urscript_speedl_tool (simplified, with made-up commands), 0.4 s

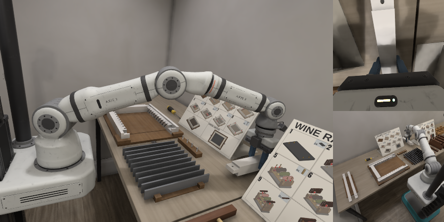R 390 401 656, 0 100 0, 43 0 -90, 40. Base. Camera 445, 3 32 95, 100 -9 0

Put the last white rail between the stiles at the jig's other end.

speedl(in_tool([-0.095, -0.006, -0.101, 0.00, 0.00, 0.00]), a=5)
rq_move(186)
set_base([0.000, 0.000, 0.000])
